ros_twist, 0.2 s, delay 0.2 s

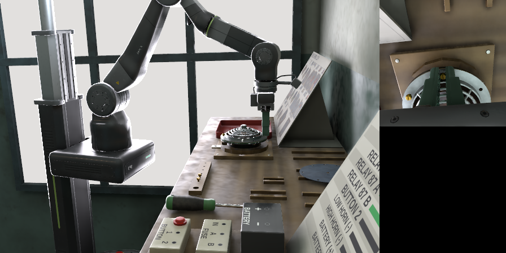R 628 -35 64, 0 -1 -100, 22 -98 1, 8. Base. Camera 893 -1253 378, -38 90 -23, 92 38 -4

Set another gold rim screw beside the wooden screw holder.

twist: {linear: {x: 0.002, y: 0.002, z: 0.027}, angular: {x: 0.00, y: 0.00, z: 0.00}}
gripper: {position: 0.000}
cmd_vel: {linear: {x: 0.000, y: 0.000}, angular: {z: 0.00}}
